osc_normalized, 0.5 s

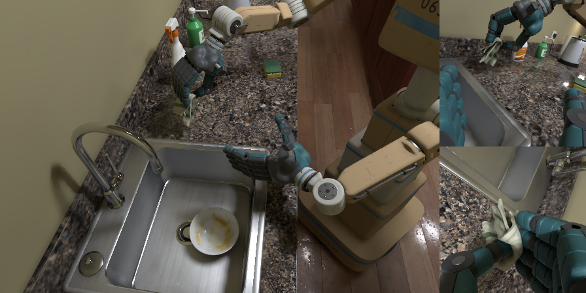R 664 -457 1015, 67 -3 -74, 73 -18 66, 4, tips 0 -13 176, 43 16 183, 14 16 183, -14 16 183, -43 16 183. L 595 -168 988, 0 -99 -11, -97 -2 23, 156, tips 0 97 180, 43 -93 183, 14 -93 183, -14 -93 183, -43 -93 183. Camera 974 258 1650, -32 -56 -77, -81 58 -8

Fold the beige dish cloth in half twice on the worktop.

[-0.035, 0.000, -0.095, -0.015, -0.050, 0.013, 1.00, 0.000, 0.000, 0.000, 0.000, 0.000, 0.000, 0.000, 0.000, 0.000, 0.000, 0.000, 0.000, 0.000, 0.000, 0.000, 0.000, 0.000, 0.000, 0.000, 0.000, 0.000, -1.00, 0.000, 0.000, 0.000, 0.000, 0.000, 0.000, 0.000, 0.000, 0.000, 0.000, 0.000, 0.000, 0.000, 0.000, 0.000]
